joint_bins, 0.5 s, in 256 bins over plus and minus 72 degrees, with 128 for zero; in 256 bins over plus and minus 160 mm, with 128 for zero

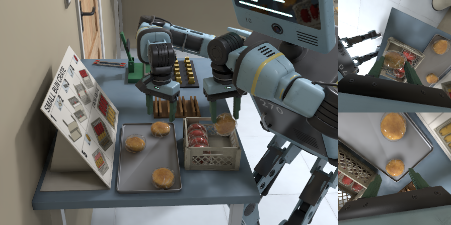R joints 143 55 -96 118 -75 94 46, 448 -247 79, 0 0 -100, 30 -95 0, 75. L joints 143 11 -80 95 -64 102 -30, 412 -7 168, -9 2 -100, 87 -48 -9, 54. Torso joints 305. Base. Camera 1172 625 756, -57 -65 -51, -76 65 1

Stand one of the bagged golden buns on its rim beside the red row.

128 128 128 128 128 128 128 173 128 128 123 132 126 125 112 119 129 128 128 128
